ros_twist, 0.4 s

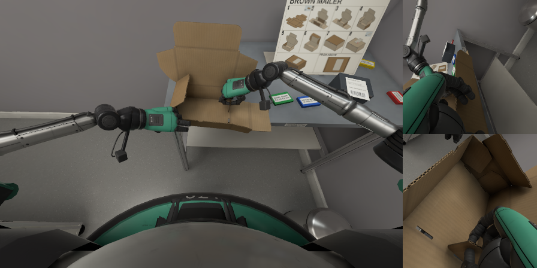R 507 -112 37, 23 -2 -97, 13 99 1, 0, tips 17 35 106, 20 49 107, 7 45 59, -10 43 56, -22 42 51. L 380 89 59, 48 -23 -85, 11 97 -20, 51, tips 15 -14 124, 24 -80 126, 6 -80 125, -9 -40 66, -21 -39 60. Base. Head 0 57. Camera 86 1 516, 50 0 -87, 0 -100 0

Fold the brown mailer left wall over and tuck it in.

right_twist: {linear: {x: 0.000, y: 0.000, z: 0.000}, angular: {x: 0.00, y: 0.00, z: 0.00}}
right_gripper: {position: 0.000}
right_thumb: {thumb_x: 0.000, thumb_y: 0.000, thumb_z: 0.000}
right_index: {index_x: 0.000, index_y: 0.000, index_z: 0.000}
right_middle: {middle_x: 0.000, middle_y: 0.000, middle_z: 0.000}
right_ring: {ring_x: 0.000, ring_y: 0.000, ring_z: 0.000}
right_little: {little_x: 0.000, little_y: 0.000, little_z: 0.000}
left_twist: {linear: {x: 0.048, y: -0.006, z: 0.000}, angular: {x: 0.00, y: 0.00, z: 0.00}}
left_gripper: {position: 0.051}
left_thumb: {thumb_x: 0.000, thumb_y: 0.000, thumb_z: 0.000}
left_index: {index_x: 0.000, index_y: 0.000, index_z: 0.000}
left_middle: {middle_x: 0.000, middle_y: 0.000, middle_z: 0.000}
left_ring: {ring_x: 0.000, ring_y: 0.000, ring_z: 0.000}
left_little: {little_x: 0.000, little_y: 0.000, little_z: 0.000}
cmd_vel: {linear: {x: 0.000, y: 0.000}, angular: {z: 0.000}}
head: {pan: 0.00, tilt: 0.00}
